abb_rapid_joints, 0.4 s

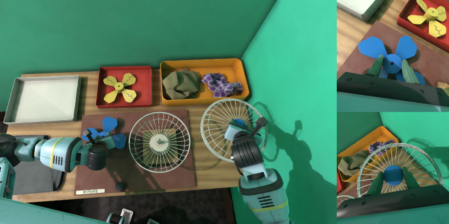R joints 96 44 -61 94 -133 76 46, 680 -288 1048, 70 -3 -72, -5 -100 0, 50. L joints 90 46 -93 121 -150 100 117, 480 266 849, 49 40 -77, 64 -77 0, 48. Torso joints 437. Base. Camera 375 -83 1729, 35 10 -93, 34 -94 3
T_ROB_R: MoveAbsJ [96.4,44.5,-61.2,93.7,-133.1,76.0,46.5], vmax, fine, tool0;
T_ROB_R: g_MoveTo 49.8;
T_ROB_L: MoveAbsJ [89.7,46.0,-93.3,120.9,-149.6,99.6,117.0], vmax, fine, tool0;
T_ROB_L: g_MoveTo 48.0;
Set_torso [436.8];
Set_base [0.0,0.0,0.0];

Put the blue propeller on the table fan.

T_ROB_R: MoveAbsJ [96.3,44.5,-61.2,93.7,-133.2,76.0,46.6], vmax, fine, tool0;
T_ROB_R: g_MoveTo 39.0;
T_ROB_L: MoveAbsJ [99.2,59.0,-88.2,133.7,-141.5,87.0,99.2], vmax, fine, tool0;
T_ROB_L: g_MoveTo 36.9;
